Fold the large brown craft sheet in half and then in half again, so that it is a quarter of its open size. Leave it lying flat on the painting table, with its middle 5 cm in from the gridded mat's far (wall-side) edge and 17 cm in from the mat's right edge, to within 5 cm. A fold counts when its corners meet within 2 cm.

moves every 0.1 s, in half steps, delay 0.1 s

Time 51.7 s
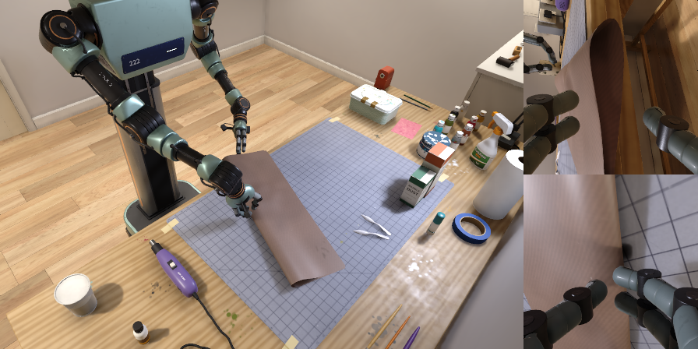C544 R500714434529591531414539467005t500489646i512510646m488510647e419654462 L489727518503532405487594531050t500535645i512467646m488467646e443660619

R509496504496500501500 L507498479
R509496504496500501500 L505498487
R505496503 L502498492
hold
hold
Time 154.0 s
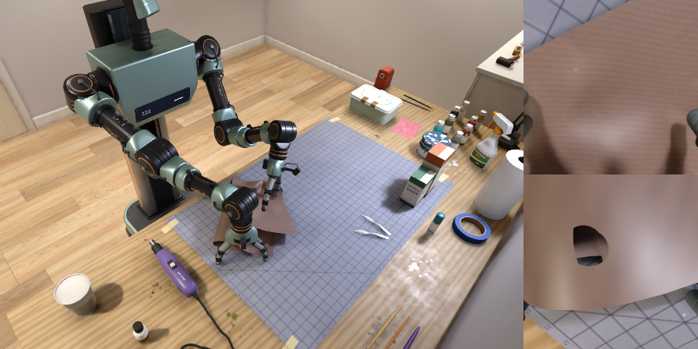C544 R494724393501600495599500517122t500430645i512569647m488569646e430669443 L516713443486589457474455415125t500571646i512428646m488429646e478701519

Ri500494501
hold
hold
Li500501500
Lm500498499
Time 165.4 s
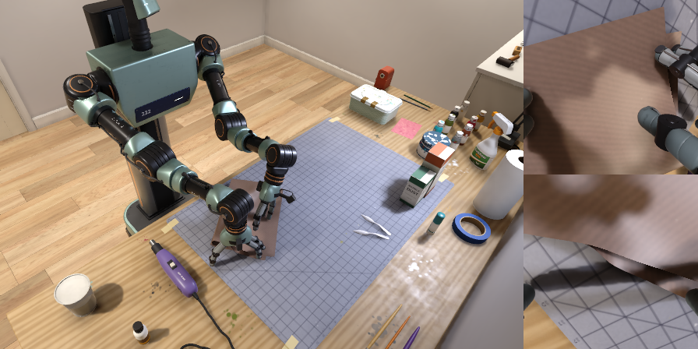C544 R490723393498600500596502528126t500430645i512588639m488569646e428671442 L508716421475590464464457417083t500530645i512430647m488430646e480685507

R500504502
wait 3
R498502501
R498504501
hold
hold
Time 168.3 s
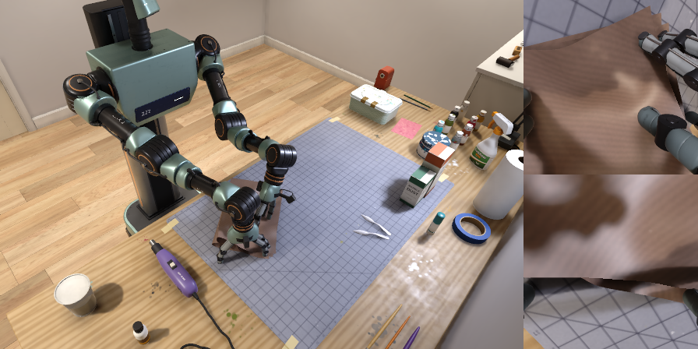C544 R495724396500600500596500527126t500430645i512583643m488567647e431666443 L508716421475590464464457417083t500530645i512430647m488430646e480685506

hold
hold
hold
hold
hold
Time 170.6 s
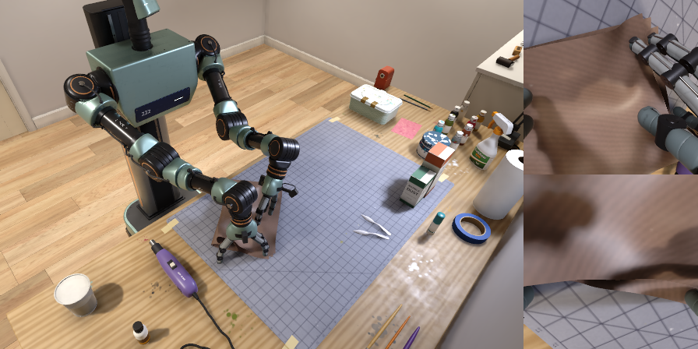C544 R495725396503599489596500527126t500429645i512580644m488568647e429678449 L509712423475588461467454418083t500530645i512431647m488430646e481685507

L514510528499492498500
L514512536499490498500
L515512541499490498500
L512510542499492496500
L510508542499494496500
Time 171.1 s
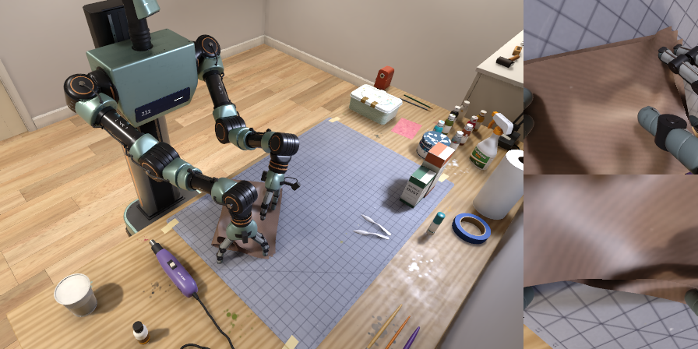C544 R495725396503599489596500527126t500429645i512580644m488568647e429678449 L513714431480588458472453416083t500530645i512431647m488430646e480693512

L505504528
L503502511500498500500
hold
hold
hold
hold
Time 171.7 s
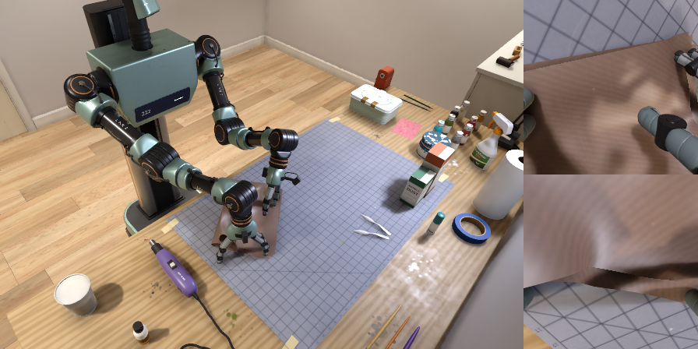C544 R495725396503599489596500527126t500429645i512580644m488568647e429678449 L515715435482588457474453415082t500530645i512431647m488431646e479697516

L501500506
L501502513500498498500
L503504521499496498500
L504504526499496498500m500498500
L505504530500496498500
L504504532501496496500i500496499
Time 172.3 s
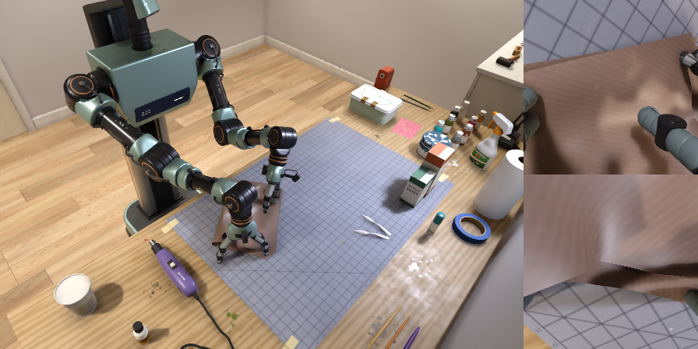C544 R495725396503599489596500527126t500429645i512581644m488568646e429678449 L515715439485588455475453415079t500530645i512434648m488434648e477700518

L504506532
L504506532
L503504530
L501504529
L502504527
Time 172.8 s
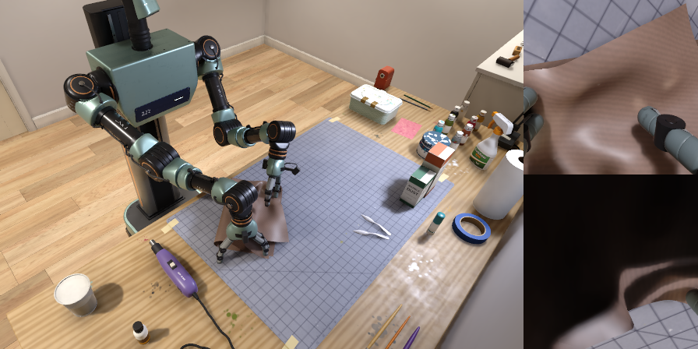C544 R495725396503599489596500528126t500429645i512581643m488569646e430678449 L516715446487589455475453415078t500530645i512434648m488437649e477704522

L503504521
L501504515
hold
hold
hold
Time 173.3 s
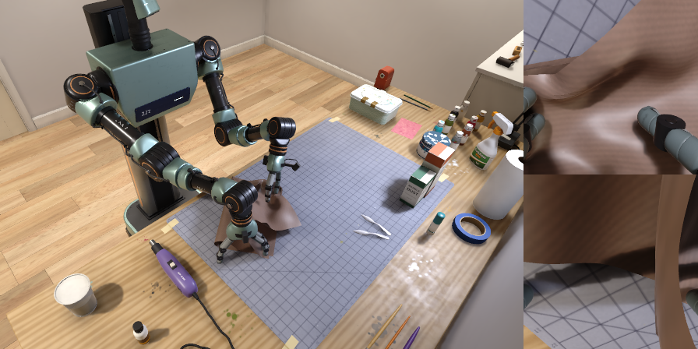C544 R495725396503599489596500528126t500429645i512581643m488569646e430678449 L517715450487589455475454415077t500530645i512433648m488438649e477705525

hold
hold
hold
hold
hold
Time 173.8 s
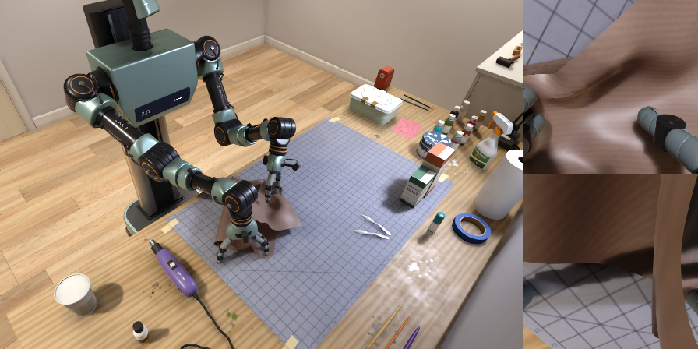C544 R495725396503599489596500528126t500429645i512581643m488569646e430678449 L517715450487589455475454415077t500530645i512433648m488438649e477705525

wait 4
L500502502
L500498500
L500496498
L499494498
L499494498
hold
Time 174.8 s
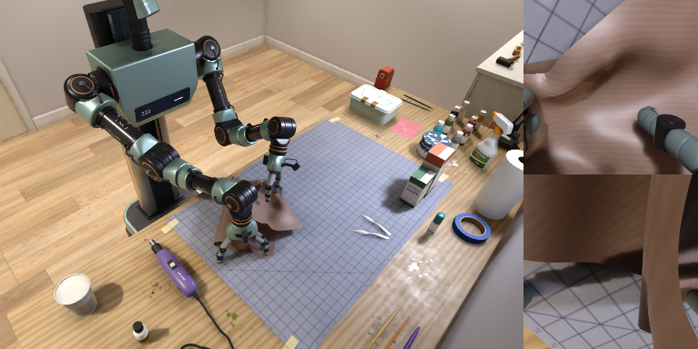C544 R495725396503599489596500528126t500429645i512581643m488569646e429678449 L517714450487589456475454415081t500530645i512431647m488434648e478705524

L500496498
L498496500
hold
hold
L500500500
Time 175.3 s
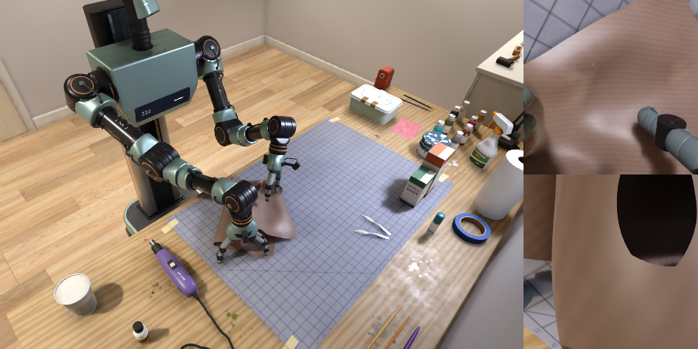C544 R495725396503599489596500528126t500429645i512581643m488569646e429678449 L517713450487589456475454415082t500530645i512431647m488431647e478705524

hold
hold
hold
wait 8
L499500504500498500500
L501498506
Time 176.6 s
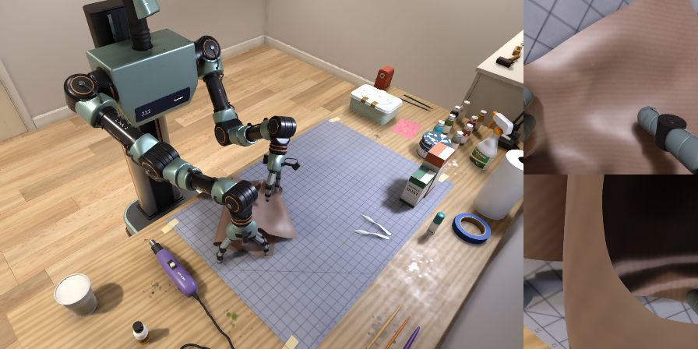C544 R495725396503599489596500528126t500429645i512581643m488569646e429678449 L517714450487589456476454415082t500530645i512431647m488431647e478705524

L501498513502498499500
L502498515
L501502515
L501504515
L501508513
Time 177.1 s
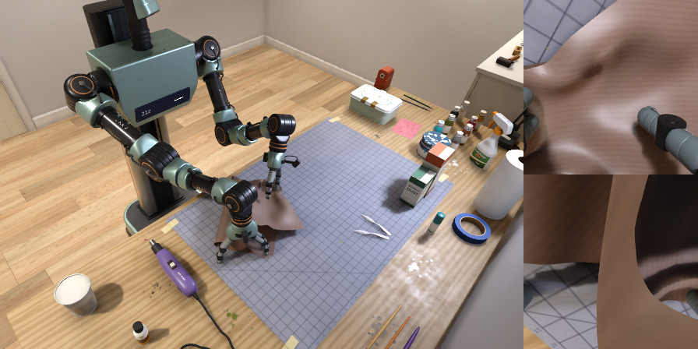C544 R495725396503599489596500528126t500429645i512581643m488569646e429678449 L517713453488589456476455414081t500530645i512431648m488433648e478706525

L501512511
L500512508
L499510506
hold
hold
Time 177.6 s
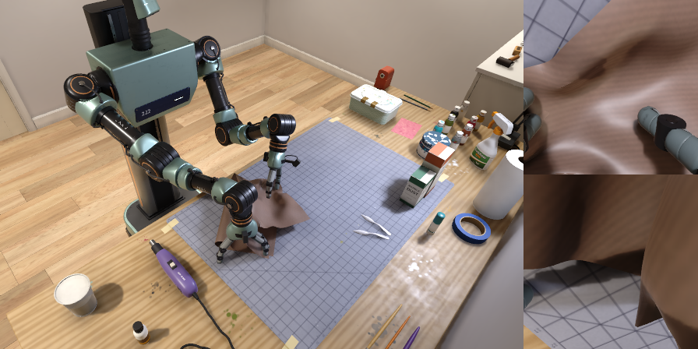C544 R495725396503599489596500528126t500429645i512581643m488569646e430678449 L517715455488589457476455414080t500530645i512432648m488435648e478707527

hold
hold
hold
hold
hold
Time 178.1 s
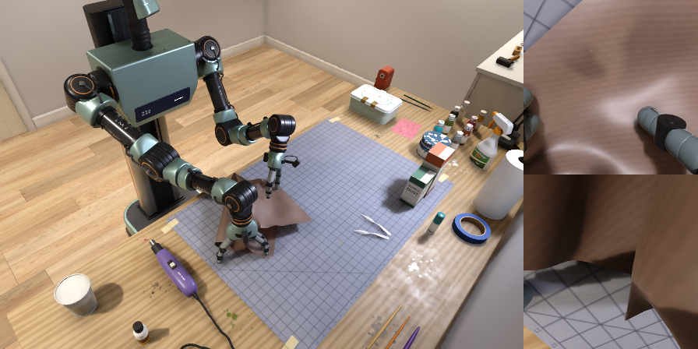C544 R495725396503599489596500528126t500429645i512581643m488569646e430678449 L517715455488589457476455414081t500530645i512431647m488433648e478707527

hold
hold
hold
hold
hold
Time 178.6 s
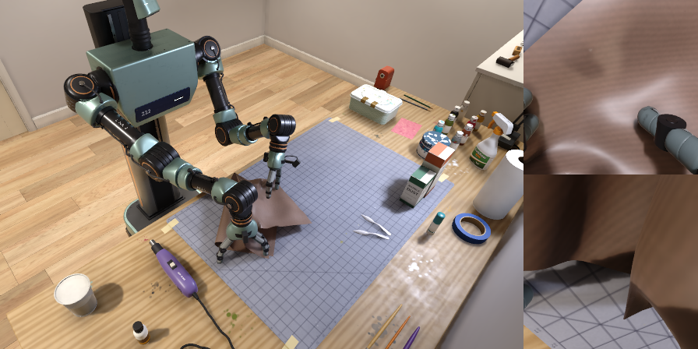C544 R495725396503599489596500528126t500429645i512581643m488569646e429678449 L517715455488589456476455414081t500530645i512431647m488433648e478707527

hold
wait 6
L500502500
L500506500
L500510500
L498512500
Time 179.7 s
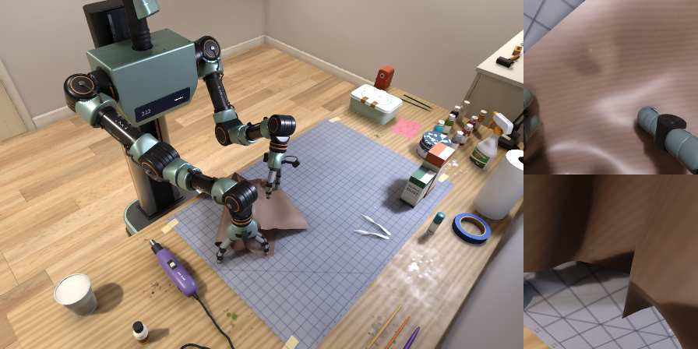C544 R495725396503599489596500528126t500429645i512581643m488569646e429678449 L518716455488589456476455414081t500530645i512431647m488433648e478707527

hold
hold
hold
hold
hold
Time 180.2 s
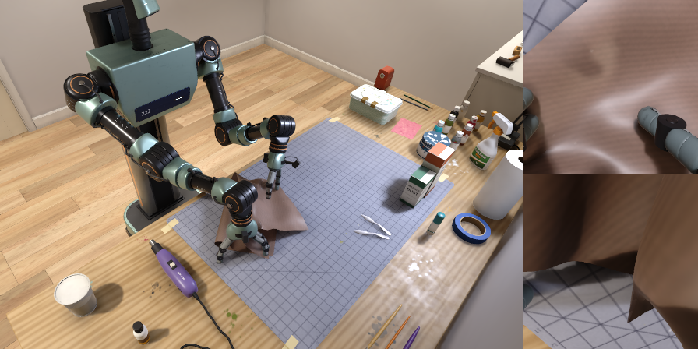C544 R495725396503599489596500528126t500429645i512581643m488569646e430678449 L517716455489590457476456414081t500530645i512431647m488433648e478707527

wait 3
L500502502496500501500
L500492502494500501500
L500480500494500501500
L503470497494500501500
L507466496494498501500
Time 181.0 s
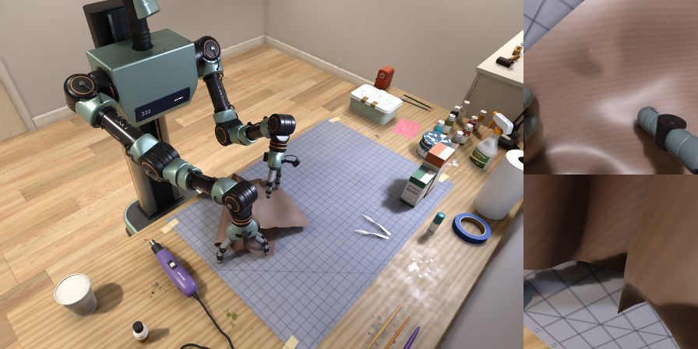C544 R495725396503599489596500528126t500429645i512581643m488569646e429678449 L517714455488589455476454415082t500530645i512431647m488432647e478707527

L510466494494498501500
L512466495494500501500
L512468495494500499500
L509474496494500499500
L507482498
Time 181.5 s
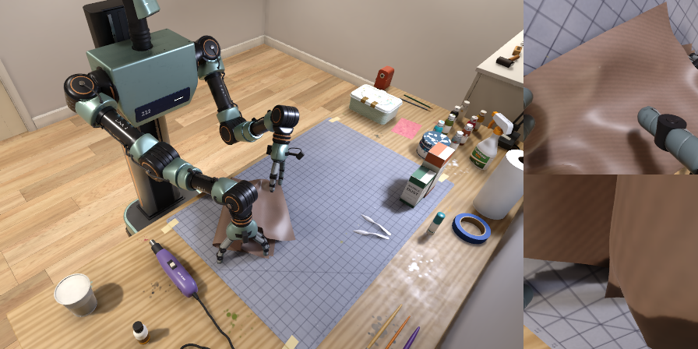C544 R495725396503599489596500528126t500429645i512581643m488569646e429678449 L520706453489586450477449417082t500530645i512431647m488430647e483704527

L504490499
hold
hold
hold
hold
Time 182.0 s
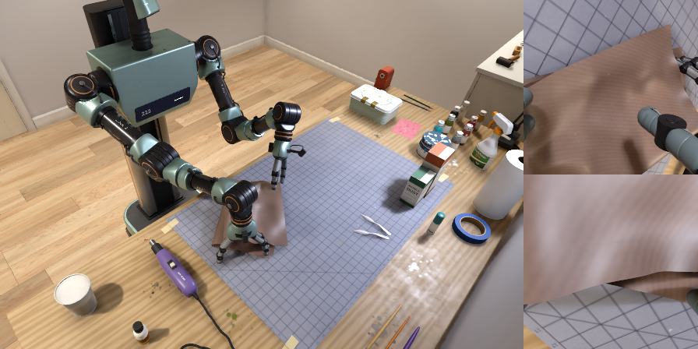C544 R495725396503599489596500528126t500429645i512581643m488569646e429678449 L521703453489585449476448418083t500530645i512431647m488430647e484704526

hold
hold
hold
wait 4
R496508501507502506500
R496506499515502508500
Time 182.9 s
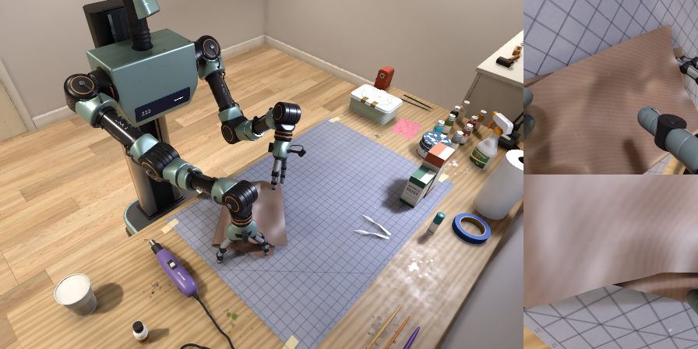C544 R495725396503599489596500528126t500429645i512581643m488569646e429678449 L521703453489585449476448418083t500530645i512431647m488430647e484704527

R498506500518500509500
R509488490514500503500
R496508501509500506500
R485512509504502507500
R485510513503500505500
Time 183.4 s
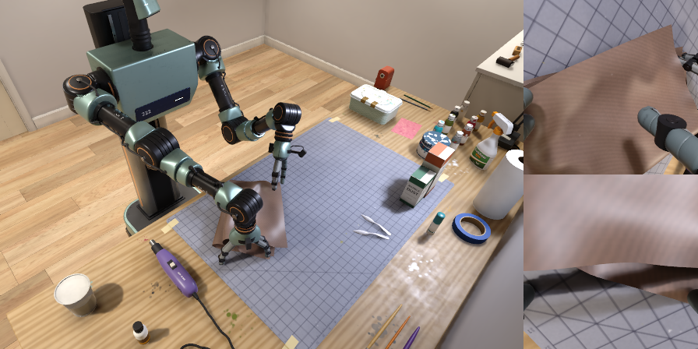C544 R496725395499600501596501527126t500430645i512578645m488571646e432658441 L521704453489585449476448418083t500530645i512431647m488430647e484704526

hold
hold
hold
Ri500510494
Ri500521487
Ri500521486
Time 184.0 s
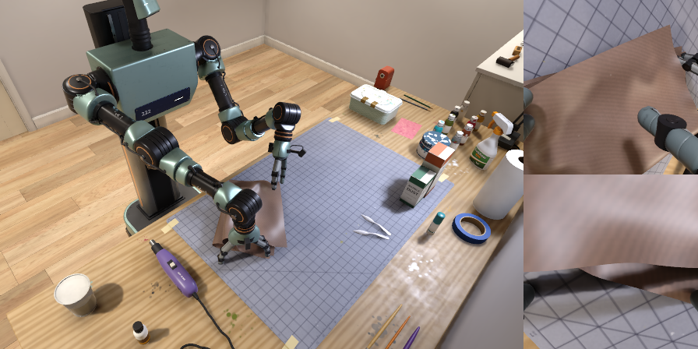C544 R496725395499600502596500527126t500430645i512582643m488572645e432657441 L521703453489585449476448418083t500530645i512431647m488430647e484704526

Ri500516488
Ri500509492
Ri500505496
hold
hold
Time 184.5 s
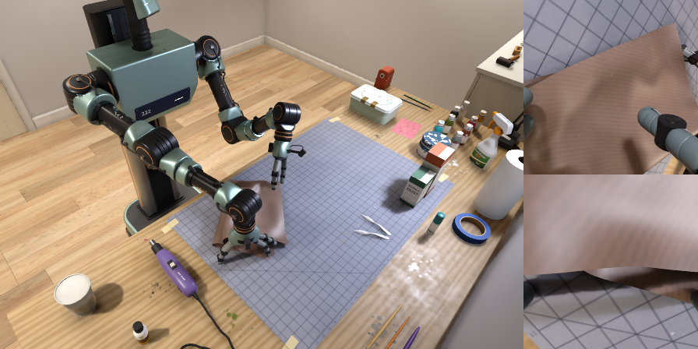C544 R496725395499600501596501527126t500429645i512603628m488572645e432657441 L521703453489585449476448418083t500530645i512431647m488430647e484704527

hold
L501500502
L511500515500496498500
L522502526503492497500
L527504533503490497500
L529504534503488497500
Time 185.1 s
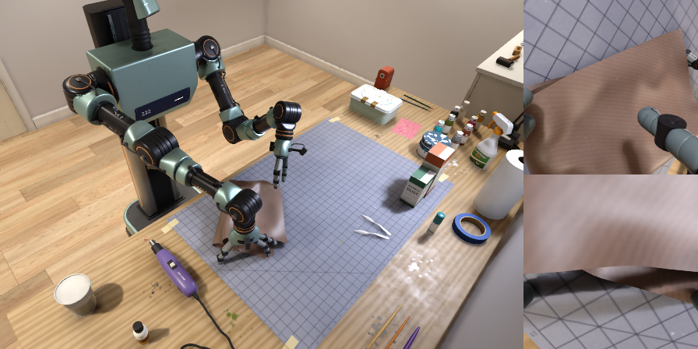C544 R496725395499600501596501527126t500429645i512603628m488572645e432657441 L524704456491586449478449417083t500530645i512431647m488430647e486704529

L529504534503488495500
L525502531503490497500
L516500520502494499500
hold
hold
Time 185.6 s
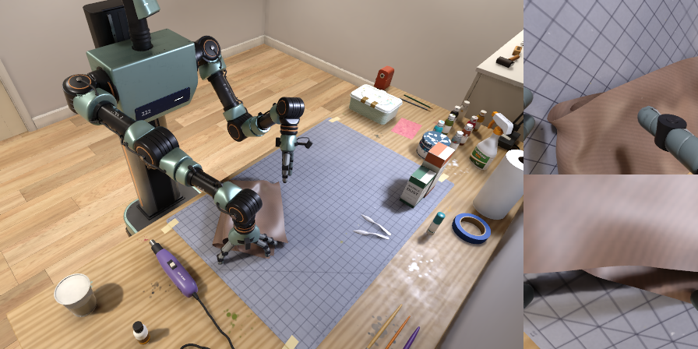C544 R496725395499600501596501527126t500429645i512603628m488572645e432657441 L531705463498587451484451414083t500530645i512431647m488430647e490706535

hold
L501500494504502493500t500528502i500499499
L505502487510502486500t500537501
L508502477512502484500
L509504473516502485500t500519498
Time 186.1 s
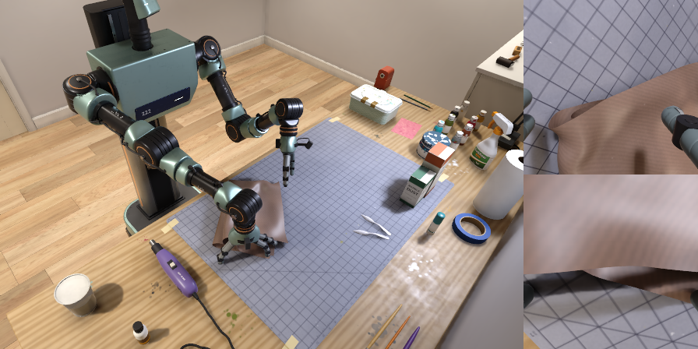C544 R496725395499600501596501527126t500429645i512603628m488572645e432657441 L532705462503589455481456412110t500557648i512430647m488430647e488705532

L510504469517502488500t500509498
L507504471518502492500
L507506471520502495500t500503499
L507506471521504497500
L506508468522504501500
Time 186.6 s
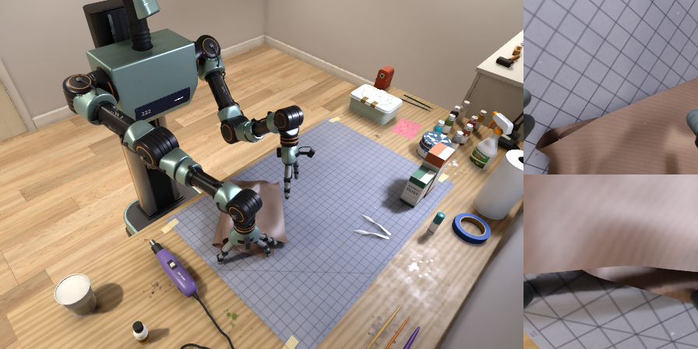C544 R496725395499600501596501527126t500429645i512603628m488572645e432657441 L534707454509595470475473407123t500571646i512430646m488430647e484698520

L503506470521504505500
L503506470519504505500
L501508469517506504500
L501510469516506504500
L501510471512504503500
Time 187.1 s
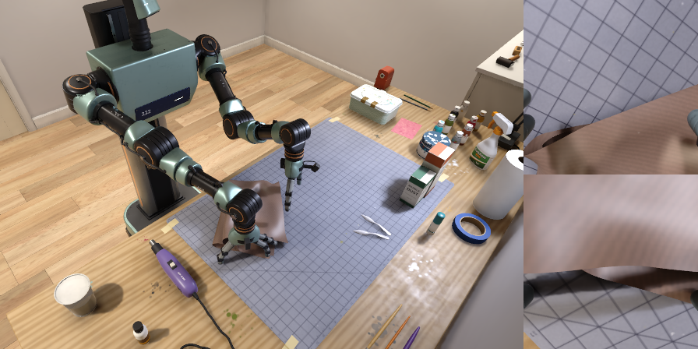C544 R496725395499600501596501527126t500429645i512603628m488572645e432657441 L535710446504599488472490405124t500571645i512430646m488430647e487686511

L498512473510504502500
L498514473510506502500
L499518479510506502500
L499522487508504502500
L499520494508504502500
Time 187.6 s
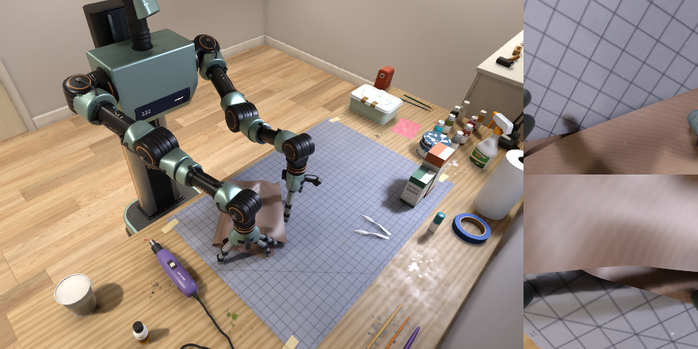C544 R496725395499600501596501527126t500429645i512603628m488572645e432657441 L535714440501600498467499405124t500571645i512430646m488430647e490674505

L499514498506506501500
L500506500504504501500
hold
hold
hold
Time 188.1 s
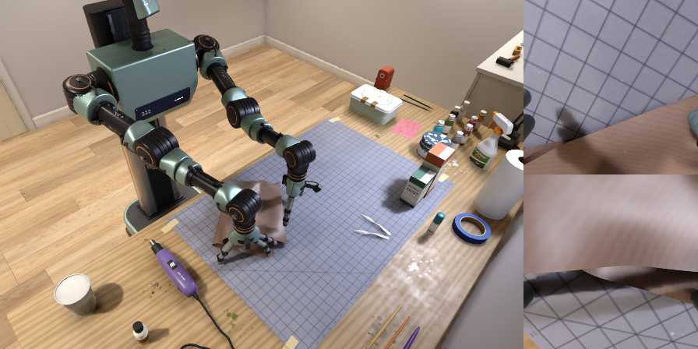C544 R496725395499600501596501527126t500429645i512603628m488572645e432657441 L535717439501600502465503406124t500571645i512430646m488430647e492668504

hold
hold
L497500503
hold
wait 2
L497506503
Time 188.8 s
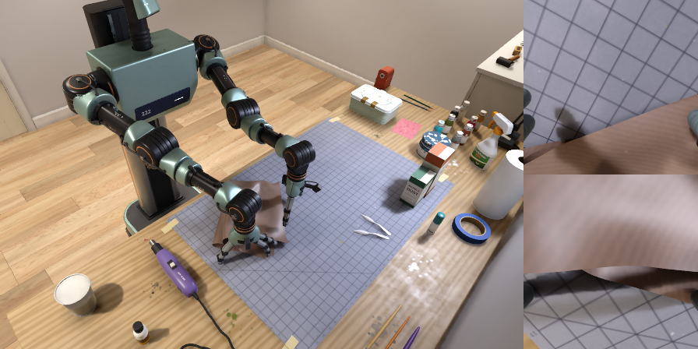C544 R496725395499600501596501527126t500429645i512603628m488572645e432657441 L535717439500600503465503406124t500571645i512430646m488430647e491669504

L497516503
L498524501
L498524501
L500520502
L499516504
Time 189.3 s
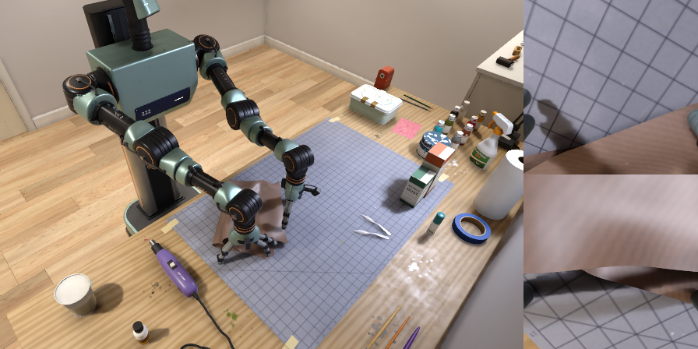C544 R496725395499600502596501527126t500429645i512603628m488572645e432657441 L535722439500600502465502406124t500571645i512430646m488430647e491670504

L500510502
L500506502
hold
hold
L498500501
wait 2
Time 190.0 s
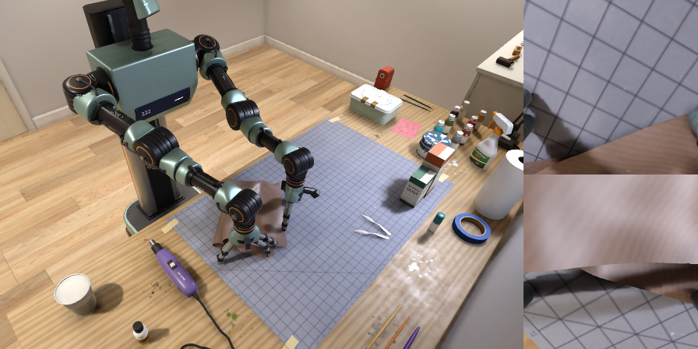C544 R496725395499600501596501527126t500429645i512603628m488572645e432657441 L535724439500600502465502406124t500571645i512430646m488430647e491671505

hold
hold
L500502502
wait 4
L496502501
L492502498
L487502495
L483502492
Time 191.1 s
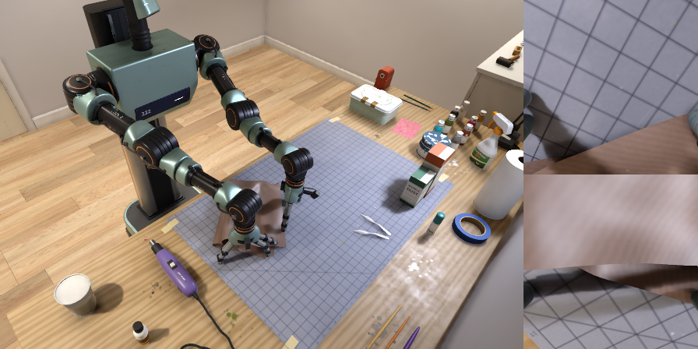C544 R496725395499600501596501527126t500429645i512603628m488572645e432657441 L534724439500600502465502406124t500571645i512430646m488430647e491671505

L482502491
L482502489
L480504489
L480504489
L480502491t500500501
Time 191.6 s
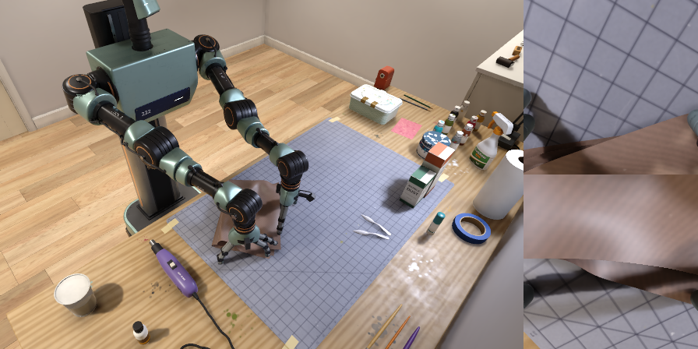C544 R496725395499600501596501527126t500429645i512603628m488572645e432657441 L530724435500600502465502406124t500571645i512430646m488430647e489669503

L480502491
L482504491
L483504494
L486504497t500501499
hold
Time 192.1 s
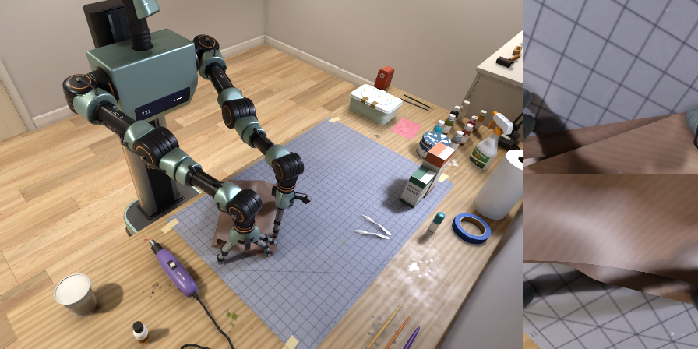C544 R496725395499600501596501527126t500429645i512603628m488572645e432657441 L527724433501600501465501406123t500570647i512430646m488430647e488667501

Lt500502499
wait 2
Rt500488494i500489509
Rt500482490i500479514
Rt500483490i500479514
Rt500493497i500483510
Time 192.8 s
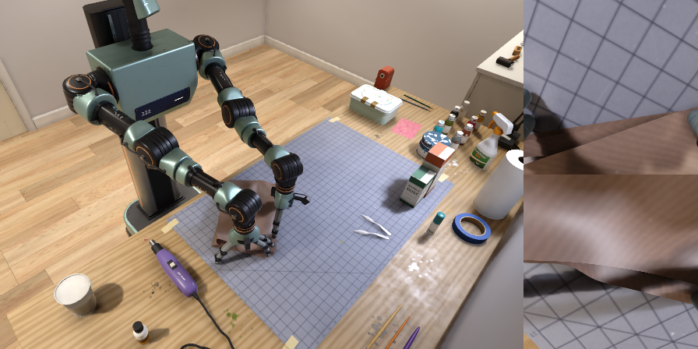C544 R496725395499600502596500527126t500417639i512591638m488572645e432657441 L526724432500600502465502406124t500571646i512430646m488430647e488666501

Rt500500501
Rt500503503
hold
Rt500502501
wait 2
R489510510499500504500
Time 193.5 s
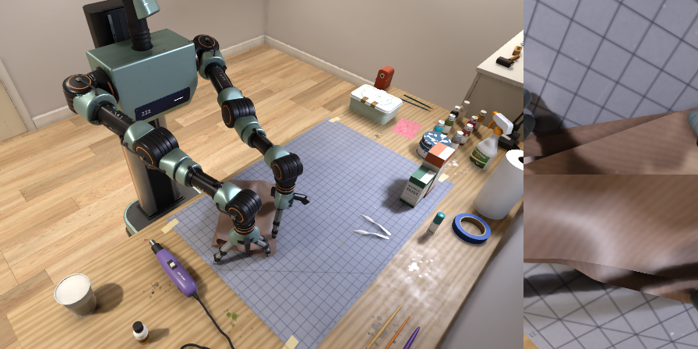C544 R496725395499600502596500527126t500416639i512579644m488572645e432657441 L526724432500600502465502406124t500571646i512430646m488430647e488666501

R489510510495500503500
R489510510491500502500
R489512510491498504500
R491512510493498504500
R492514508
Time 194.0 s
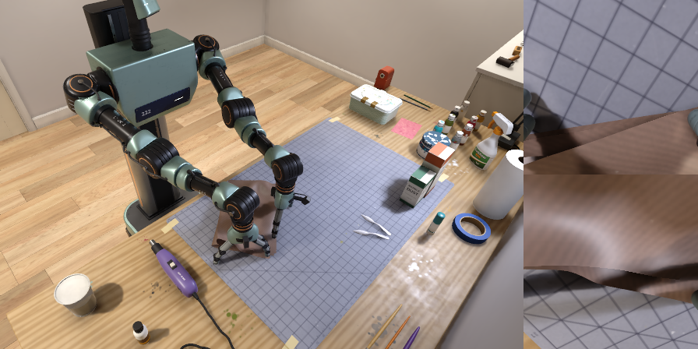C544 R495725396501600497596500527126t500416639i512580644m488573645e430671444 L526724432500600502465502406124t500571645i512430646m488430647e488666501

hold
hold
hold
L497502503
R494512509496498507500 L497492503498500501500t500500499
R494512509494498507500 L497480505493502502500
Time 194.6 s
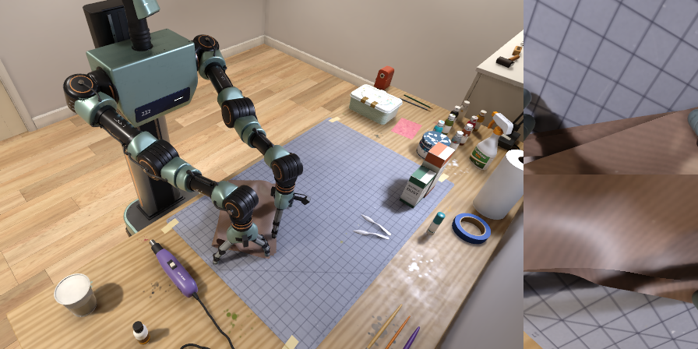C544 R495725396502600495596499526126t500416639i512581643m488573645e430673445 L526724432500600502465502406124t500571645i512430646m488430647e488666501

R494512509492500506500 L499466506491502504500t500499500
R494512509492500506500 L497456503491502504500
Rt500498500 L493454502490502506500t500500501
Rt500497500 L487456503490502506500
Rt500496499 L483458502488500507500
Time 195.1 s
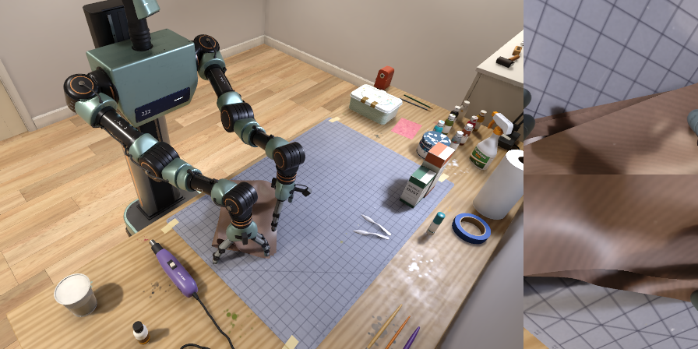C544 R495725396503599490597500526126t500415639i512581643m488572645e429677448 L525715432497600494464493407124t500571645i512430646m488430647e486672503

L476460498486502507500
L470470497484502508500
L465476493481502510500
Rt500499500 L461486490479500511500
L462492488476502513500
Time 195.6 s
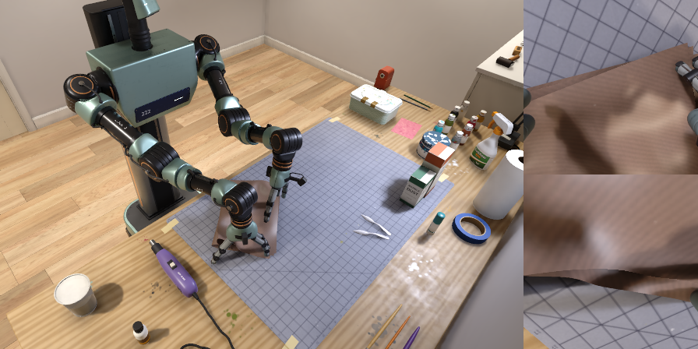C544 R495725396503599490597500526126t500412638i512581643m488572645e429677448 L518706431490597480464477410124t500571646i512430646m488430647e483679505

L469496490473502516500
L479500493473502516500
L490520498483500510500
L498536501
L500538502498498500500
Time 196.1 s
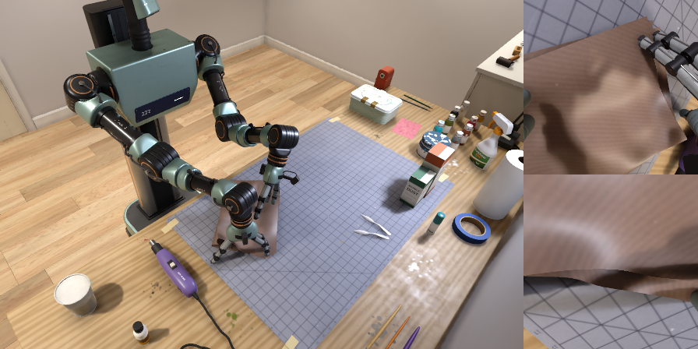C544 R495725396503599490597500526126t500411638i512581643m488572645e429677448 L511707429479589460467455417124t500571646i512430646m488430647e480689509

L501534502500496500500
L502524507500496500500
L503518511500494498500
L505510520499492498500
L507506529499492498500
